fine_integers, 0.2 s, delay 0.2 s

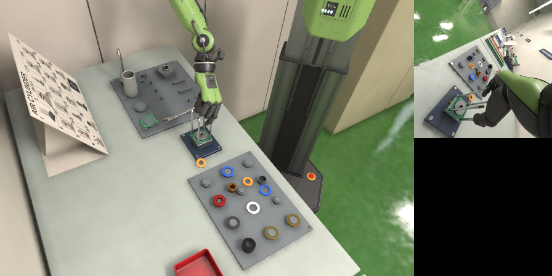R 370 -298 128, 27 -25 -93, 66 75 -1, 29, tips 15 17 124, 15 77 125, 6 44 74, -10 40 66. Base. Camera 1050 -73 881, -61 -19 -77, -33 94 3
37018,-29832,12753,9761,26041,-2024,2870,1516,1653,12402,1533,7667,12514,631,4378,7388,-1003,4015,6578,0,0,0

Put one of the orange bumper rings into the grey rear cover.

37080,-29832,13949,9762,26047,-2008,2903,1565,1677,12400,1535,7612,12513,632,4381,7403,-1005,3992,6518,0,0,-6
